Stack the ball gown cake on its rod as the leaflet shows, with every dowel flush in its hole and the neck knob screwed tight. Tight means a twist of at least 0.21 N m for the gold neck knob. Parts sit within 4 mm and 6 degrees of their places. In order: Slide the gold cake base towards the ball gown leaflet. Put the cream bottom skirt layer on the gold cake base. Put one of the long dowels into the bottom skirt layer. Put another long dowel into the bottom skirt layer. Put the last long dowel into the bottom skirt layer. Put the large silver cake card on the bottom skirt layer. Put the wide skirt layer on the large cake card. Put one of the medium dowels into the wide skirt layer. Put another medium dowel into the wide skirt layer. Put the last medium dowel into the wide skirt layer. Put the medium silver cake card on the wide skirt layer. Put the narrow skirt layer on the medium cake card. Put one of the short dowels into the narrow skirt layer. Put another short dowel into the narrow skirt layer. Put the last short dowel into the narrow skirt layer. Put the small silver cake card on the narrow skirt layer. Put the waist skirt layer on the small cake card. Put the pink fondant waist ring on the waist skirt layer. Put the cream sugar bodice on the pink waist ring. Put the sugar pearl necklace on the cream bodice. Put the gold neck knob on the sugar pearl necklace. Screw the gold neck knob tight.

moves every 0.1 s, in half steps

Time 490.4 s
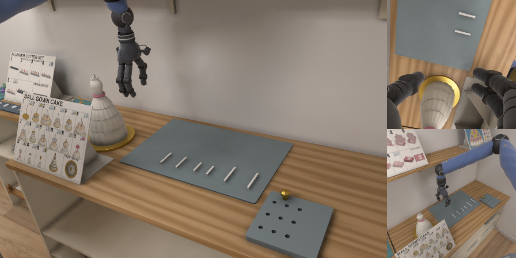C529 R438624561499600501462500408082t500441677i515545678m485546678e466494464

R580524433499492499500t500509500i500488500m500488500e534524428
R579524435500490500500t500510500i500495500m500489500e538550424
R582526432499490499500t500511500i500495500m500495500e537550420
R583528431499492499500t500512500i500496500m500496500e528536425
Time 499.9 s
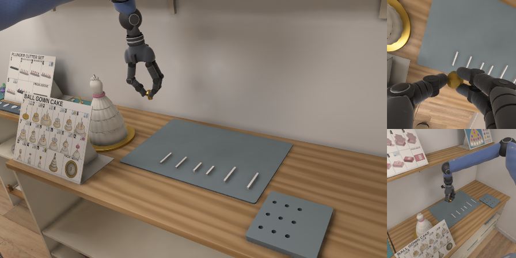C529 R448623549505600497596494471013t500482675i515517676m485518677e470497456

R411466564500472500500t500511495i500492497m500490496
R411468564500472500500
R413468565500474500500
R413468565501474499500
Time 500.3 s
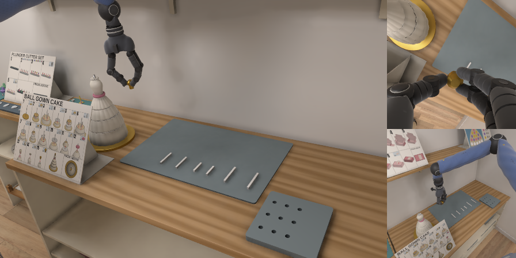C529 R427615564506600498600494493013t500482675i515517676m485518677e462492473

R411470564500472497500t500513495i500491497m500489496e452478574
R410470565500470497500m500488495e446474574
R411472564500470500500e445482573
R408476564500472500500e435466571
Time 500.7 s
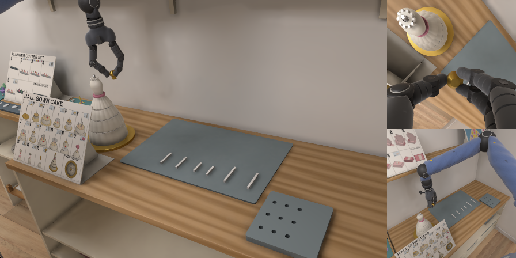C529 R409610579508600500599492515013t500482675i515517676m485518676e450487489

R411480564501476499500e425458572
R416484562501486499500e431476570
R421492557m500490496e444500563
R438500543e458510549
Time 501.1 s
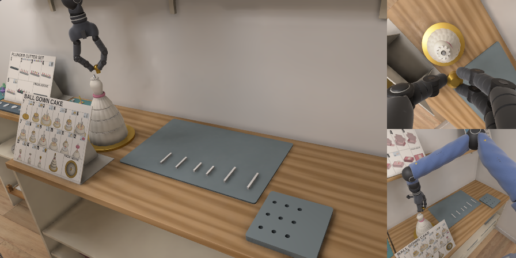C529 R391607592508600501596492526013t500482675i515517676m485518676e434480504

R460504528
R480502514
R491498503
hold
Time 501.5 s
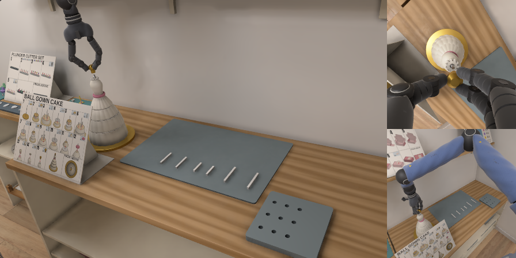C529 R386608596508600501596492526013t500482675i515517677m485518676e430481508

hold
R494498506
R491502511
R491504511
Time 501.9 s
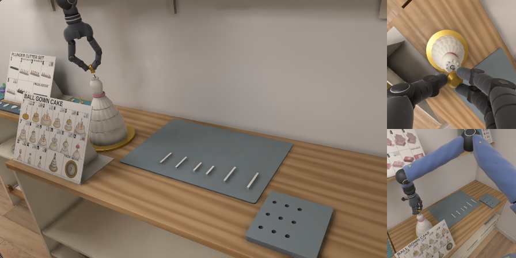C529 R385608597508600501596492526013t500482675i515517677m485517676e430482509

R493504510
R496504504
R497506500
R497506497
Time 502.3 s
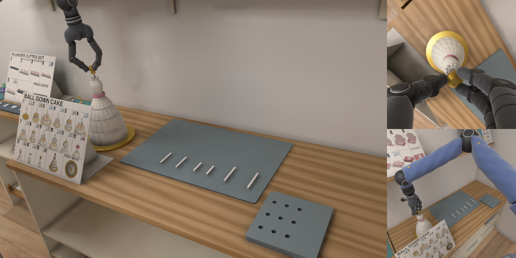C529 R385610599508600501596492526013t500482675i515518677m485517676e429483510

R496504499
R494504500
R494504500
R496506499
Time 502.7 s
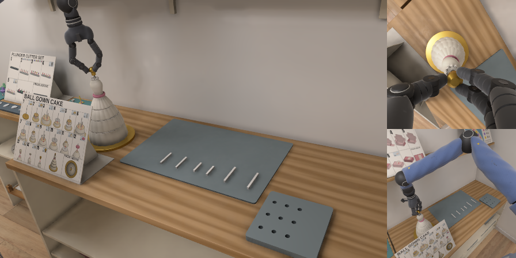C529 R385611599508600501596492526013t500482675i515518677m485517676e429484511

R497506497
hold
hold
R496498499
